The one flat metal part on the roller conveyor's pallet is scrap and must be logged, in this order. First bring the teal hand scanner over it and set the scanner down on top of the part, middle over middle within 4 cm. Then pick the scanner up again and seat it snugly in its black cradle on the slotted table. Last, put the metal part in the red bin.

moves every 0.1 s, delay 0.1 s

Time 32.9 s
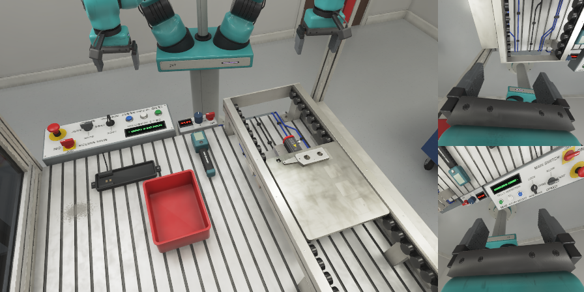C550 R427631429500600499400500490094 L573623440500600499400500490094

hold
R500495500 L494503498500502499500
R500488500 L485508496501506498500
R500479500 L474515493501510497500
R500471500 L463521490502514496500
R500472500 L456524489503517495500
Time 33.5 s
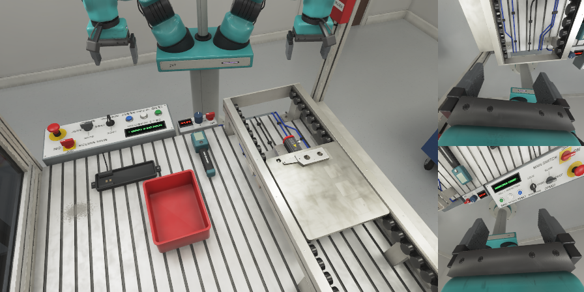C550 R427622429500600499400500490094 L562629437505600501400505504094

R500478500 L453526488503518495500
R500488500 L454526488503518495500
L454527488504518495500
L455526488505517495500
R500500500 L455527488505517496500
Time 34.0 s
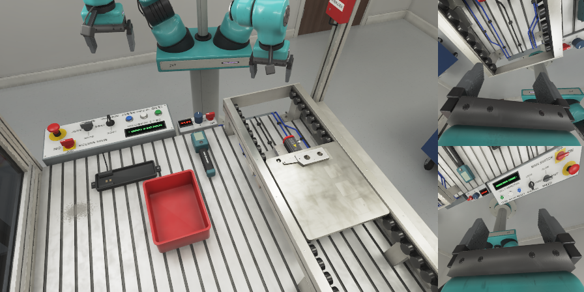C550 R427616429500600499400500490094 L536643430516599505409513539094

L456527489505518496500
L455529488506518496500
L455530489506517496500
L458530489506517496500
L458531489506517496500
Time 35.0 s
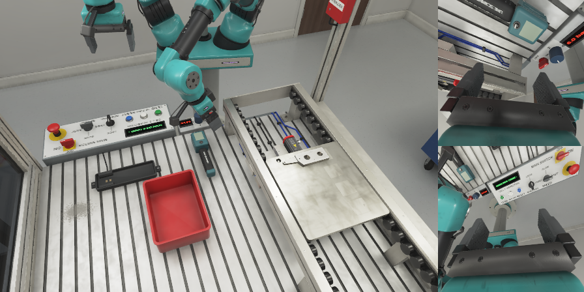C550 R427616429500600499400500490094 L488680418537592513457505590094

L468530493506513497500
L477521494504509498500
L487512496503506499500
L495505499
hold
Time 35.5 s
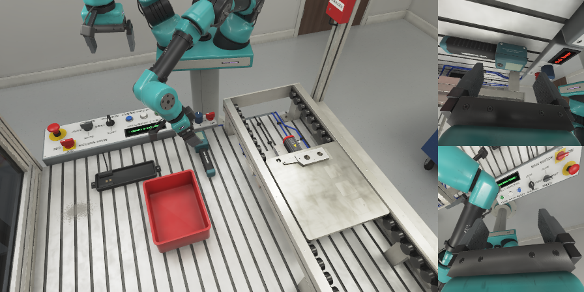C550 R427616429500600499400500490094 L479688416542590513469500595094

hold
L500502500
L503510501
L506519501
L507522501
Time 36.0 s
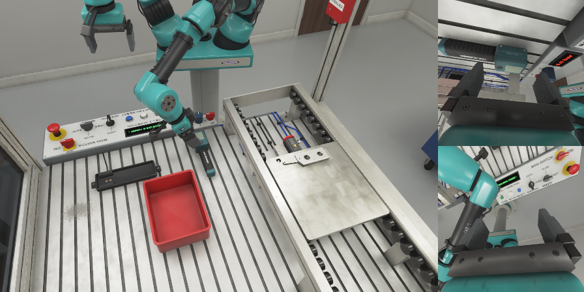C550 R427616429500600499400500490094 L480692416542590513469500595094

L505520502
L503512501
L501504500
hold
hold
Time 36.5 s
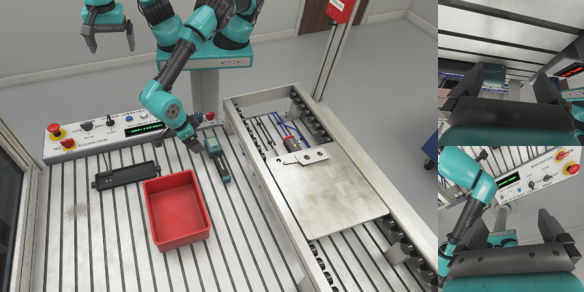C550 R427616429500600499400500490094 L482698416542590513469500595094

hold
hold
L498491499
L497483497
L504477491
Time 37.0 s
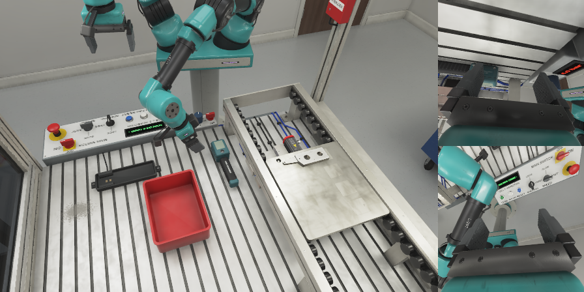C550 R427616429500600499400500490094 L481693415542590513469500595094

L516479485500499500500
L527486481500498500500
L532496481500498499500
L529500484
L520500489
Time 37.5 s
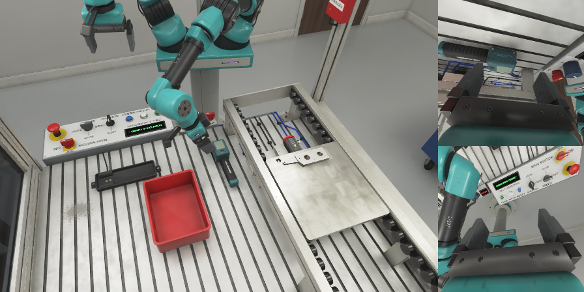C550 R427616429500600499400500490094 L494688407542590514467501594094

L509500495500500500500
hold
hold
hold
L504510501
L508520501500500499500
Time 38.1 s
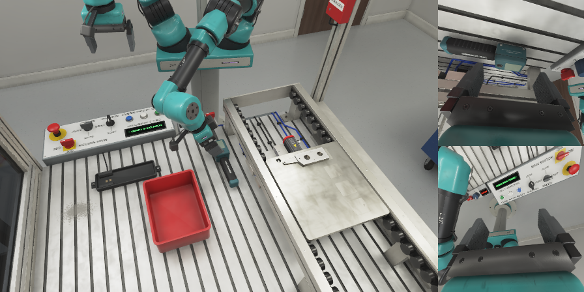C550 R427616429500600499400500490094 L497688406542590514467501594094

L510523502500501499500
L508520502
L505512501
hold
hold
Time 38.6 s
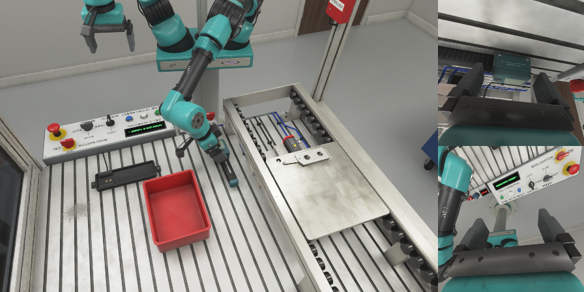C550 R427616429500600499400500490094 L501698406543589514468501595094

hold
L500500500500500500460
L500500500500500500460
L500500500500500500460
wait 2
L500500500500500500460
L500500500500500500460
L500500500500500500460
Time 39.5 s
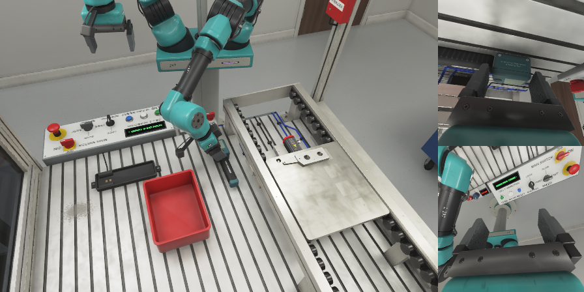C550 R427616429500600499400500490094 L500698406543589514468501595068

L500500500500500500490
L500500500500500500490
L500495500500500500490
L500485500
L500470499500501500500
L499456496500504500500
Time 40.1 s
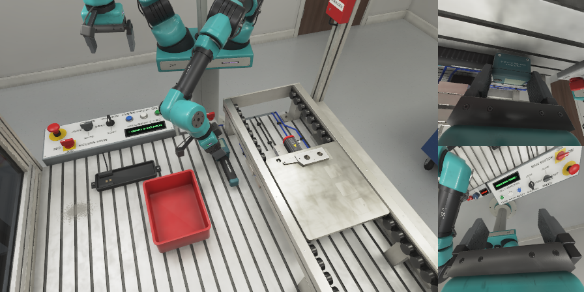C550 R427616429500600499400500490094 L501691406543589514468500595067

L499450493500507500500
L499448491499510501500
L501447489499512501500
L504448489500513501500
L515454488500514501500
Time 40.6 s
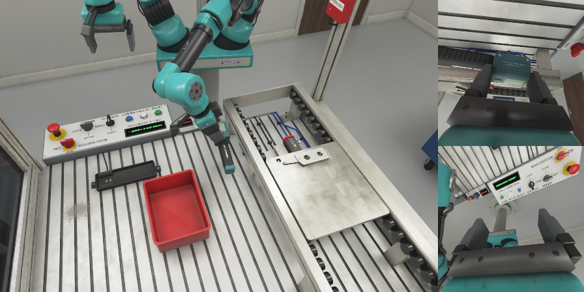C550 R427616429500600499400500490094 L501666402543590507485500599067

L530463486500515501500
L542473486499516501500
L547483487499515501500
R500500500 L549490488499514500500
L551497489500513500500
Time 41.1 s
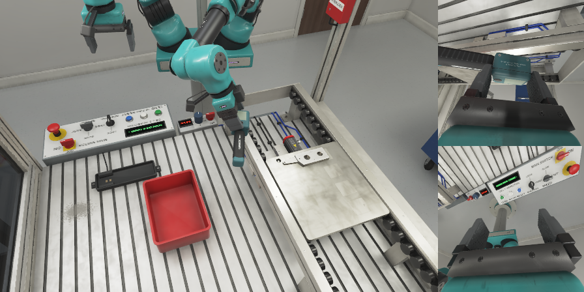C550 R427616429500600499400500490094 L520651395541591495513500599067

L551500490499512500500
L552502490499512500500
L551502490499512499500
L552503490499511499500
L550504490499511499500
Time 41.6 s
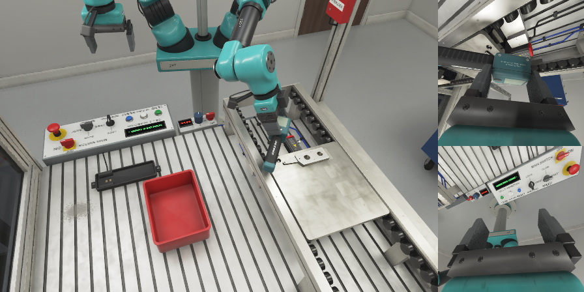C550 R427616429500600499400500490094 L552652389539591484538500592067

L549503490499511498500
L543502492499509498500
L530501495499506499500
L517500497499504499500
L507500498
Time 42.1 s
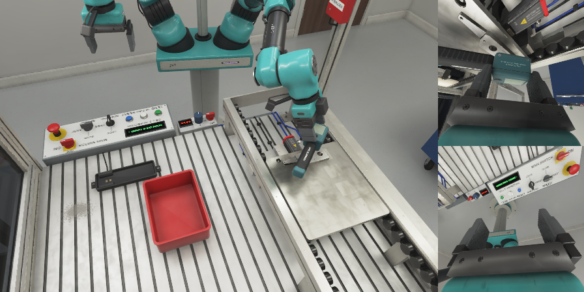C550 R427616429500600499400500490094 L571653386538590478552499586067

hold
hold
hold
L500506500
L500512500499500500500
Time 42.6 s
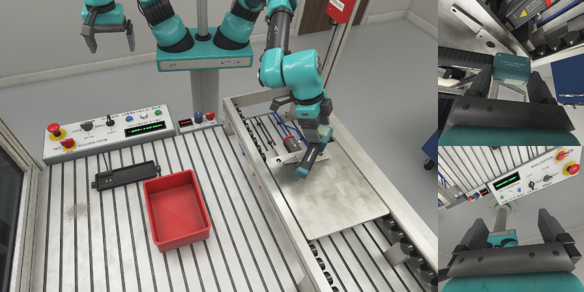C550 R427616429500600499400500490094 L572654385538589477552499586067

L500514500
L500511500499501500500
L500508500
hold
hold
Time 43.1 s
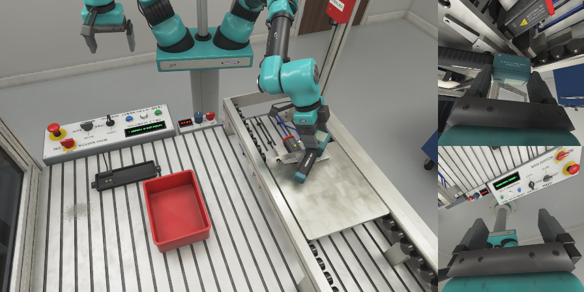C550 R427616429500600499400500490094 L572660385538589476552500585067

L500501500500500500527
hold
hold
hold
hold
hold
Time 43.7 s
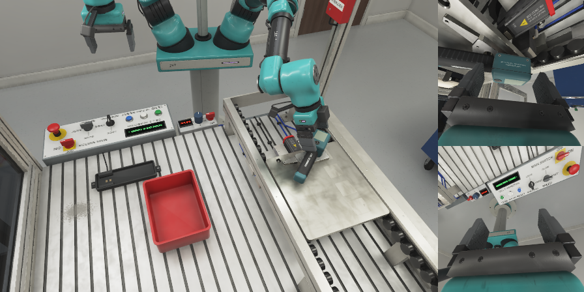C550 R427616429500600499400500490094 L572660385538589476552500585094

L499495501
L496486502
L493480504
L493480504
L495484503
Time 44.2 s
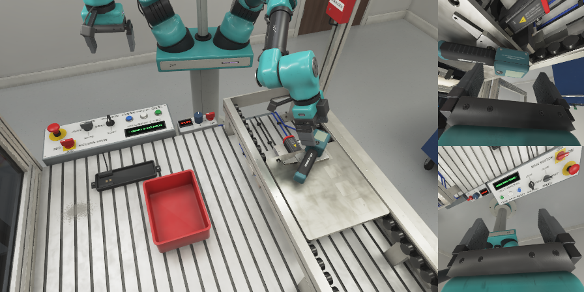C550 R427616429500600499400500490094 L569652387538589476552500585094

L498493501
hold
hold
L502509499
L504518497501500501500
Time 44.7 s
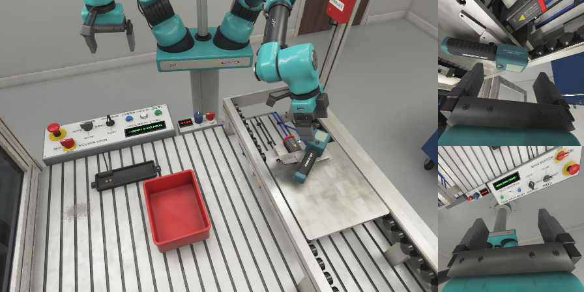C550 R427616429500600499400500490094 L569652387538589476552500585094

L506522496
L505518497501500500500
L503510498501500500500
hold
hold
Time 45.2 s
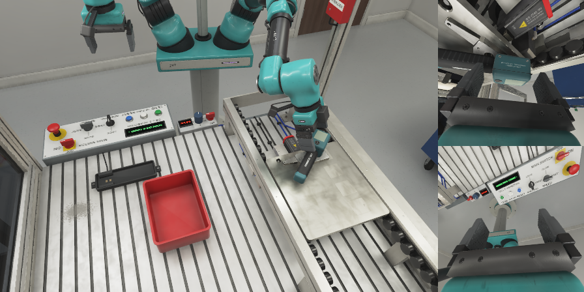C550 R427616429500600499400500490094 L571660385538590478552499585094

hold
L500500500500500500460
L500500500500500500460
L500500500500500500460
L500500500500500500460
L500500500500500500460
L500500500500500500460
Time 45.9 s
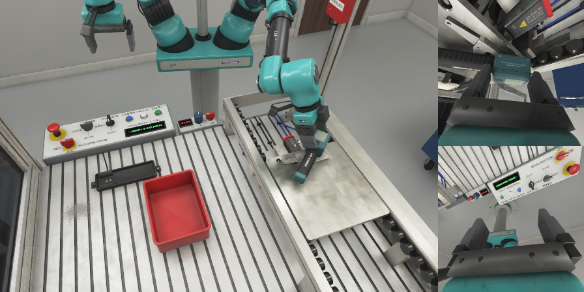C550 R427616429500600499400500490094 L571660385538590478552499585068

L500498500500500500490
L500489500500500500490
L497479500500501500490
L481477501500503500500
L464482501499505500500
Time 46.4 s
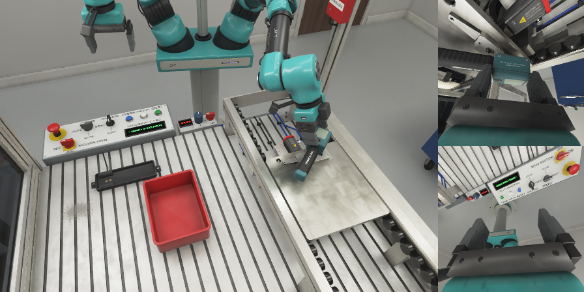C550 R427616429500600499400500490094 L568653386537590478554499584067

L452491502499507500500
L448499502500507501500
L445504502500507501500
L444505502500508501500
L446504502500508501500
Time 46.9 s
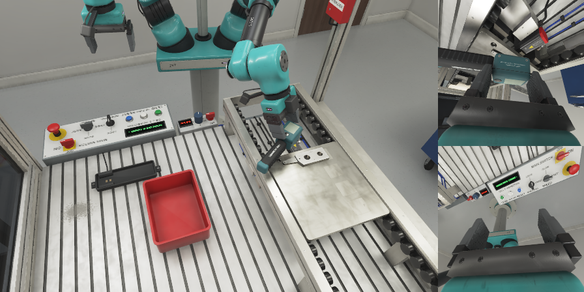C550 R427616429500600499400500490094 L543652386533590473564499577067

L446505502500508501500
L445507502500508500500
L446508502500508500500
L446509503499508501500
L447511503499508501500
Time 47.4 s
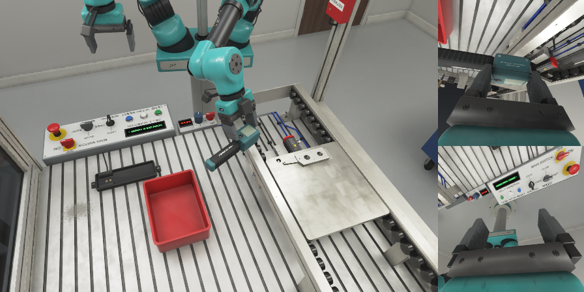C550 R427616429500600499400500490094 L510657388528591468576500565067

L447512502500508500500
L448514502500508500500
L447515502499508500500
L448515502499508500500
L447517502499508500500
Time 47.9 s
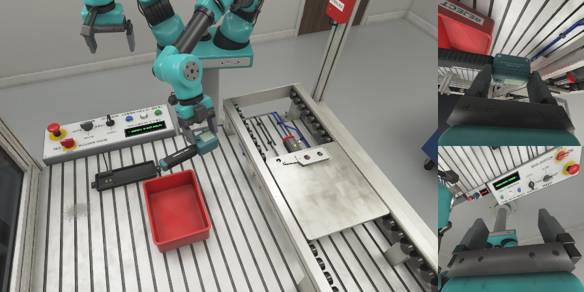C550 R427616429500600499400500490094 L484664388523591464584500554067

L449518502499508500500
L450519502499508500500
L450518502499508500500
L448519502498508500500
L451520502498508500500
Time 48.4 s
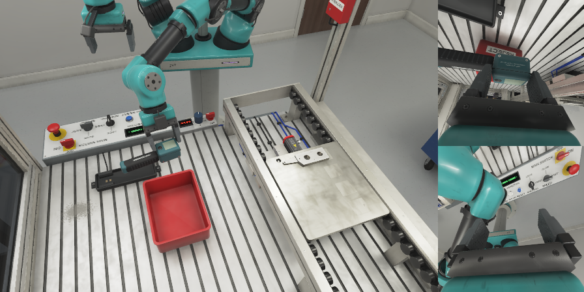C550 R427616429500600499400500490094 L455674389518590460591499541067

L454524502499507500500
L463527501499505500500
L479526500499503500500
L493522500
L500512499500501501500
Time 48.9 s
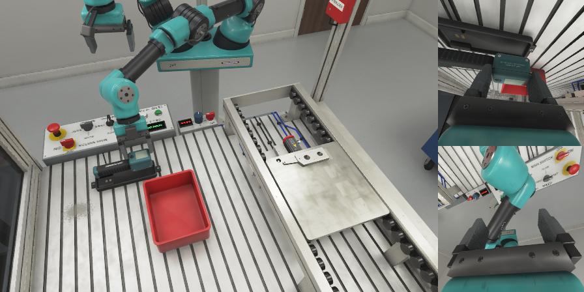C550 R427616429500600499400500490094 L437688390515589458595499532067

hold
hold
hold
L499504500500499500500
L499508500501499500500
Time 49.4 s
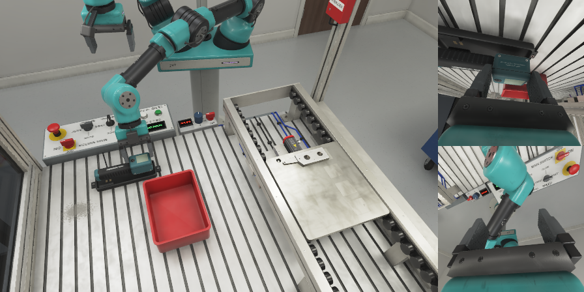C550 R427616429500600499400500490094 L437690390514590458595500532067

L499510500
L500508499
L500509499
L500507500
L499504500
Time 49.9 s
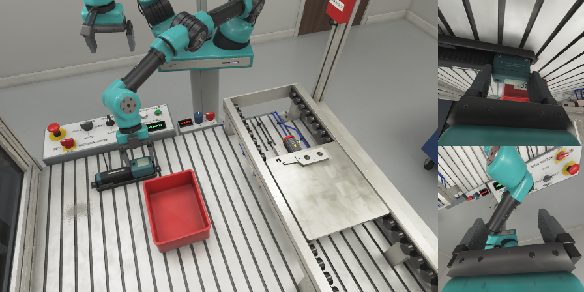C550 R427616429500600499400500490094 L437696390515590459595499532067

hold
hold
hold
L500501500500500500527
hold
hold
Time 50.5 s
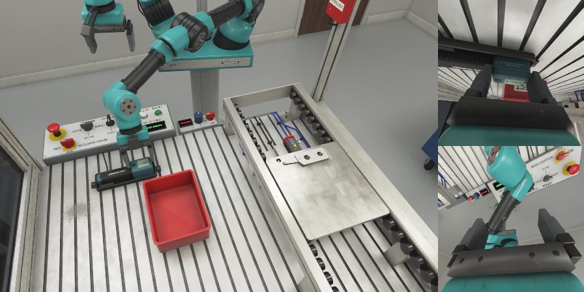C550 R427616429500600499400500490094 L437696390515590459595499532072

hold
hold
hold
L500495501
L499485505
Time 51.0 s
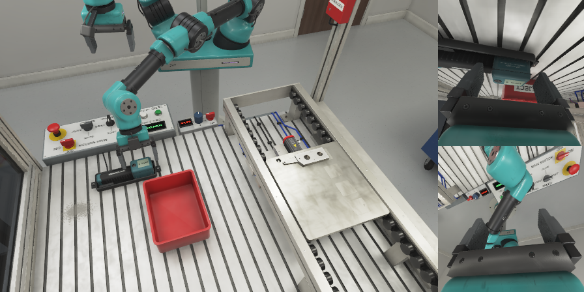C550 R427616429500600499400500490094 L437696390515590459595499532094

L504476506500497502500
L515471504499492505500
L527474501499488508500
L533480498499486510500
L536485495499485511500
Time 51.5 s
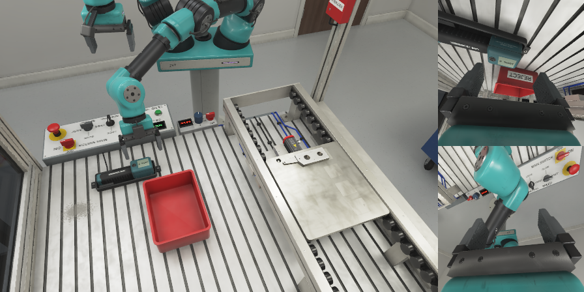C550 R427616429500600499400500490094 L445683392512590459589508544094

L536487495499485511500
L536487495499485510500
L536487495500485510500
L536486495500484510500
L536486495500484510500
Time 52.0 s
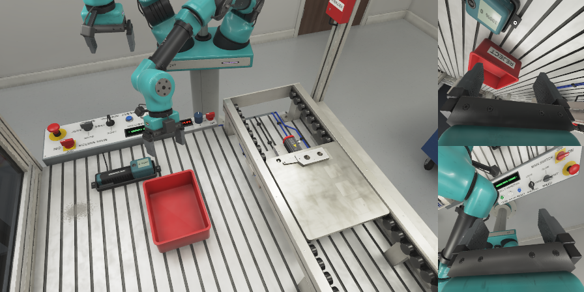C550 R427616429500600499400500490094 L465676389505591460570526567094

L536487495500484510500
L536487494500485510500
L536487494501485510500
L537487494501484510500
L536488495501485510500
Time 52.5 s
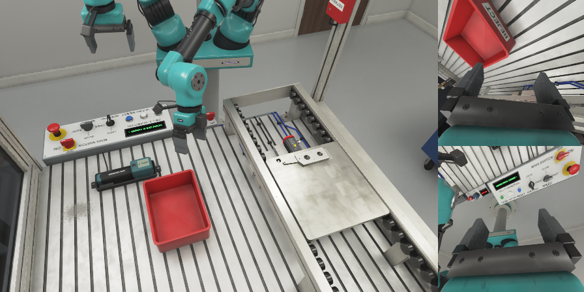C550 R427616429500600499400500490094 L485669386499592461541536584094

L536487495501485510500
L537488494501484510500
L535489495501485510500
L536490495502485510500
L537489495502484510500
